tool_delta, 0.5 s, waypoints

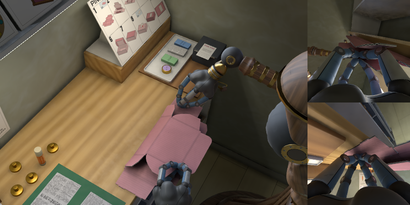R 160 1159 976, -60 79 -14, -38 -44 -82, 0, tips 0 -7 179, 9 2 180, -2 10 181, -11 1 179. L 127 1144 660, 20 16 97, -60 80 -1, 5, tips 0 14 170, 11 3 170, 0 -11 170, -13 -3 170. Base. Camera 1983, 3 77 64, 100 -4 0

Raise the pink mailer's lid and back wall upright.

R501499502500500500500t500524483i463497472m502463472r534500475 L475481496497506482495t500496497i489497492m500510494r511503493 B500500500
